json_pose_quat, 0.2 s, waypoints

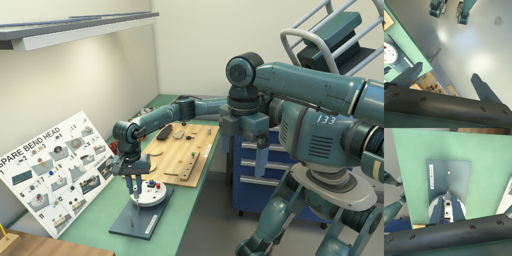R 587 -253 119, 1 1 -100, 86 -51 0, 16. L 414 47 327, 0 0 -100, 0 100 0, 110. Base. Camera 779 442 662, -46 -78 -43, -85 53 -4
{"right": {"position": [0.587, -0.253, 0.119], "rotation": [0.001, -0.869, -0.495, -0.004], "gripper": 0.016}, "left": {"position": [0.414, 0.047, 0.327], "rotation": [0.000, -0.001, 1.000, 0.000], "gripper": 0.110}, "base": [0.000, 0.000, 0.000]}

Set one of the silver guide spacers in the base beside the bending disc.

{"right": {"position": [0.587, -0.253, 0.113], "gripper": 0.000}}
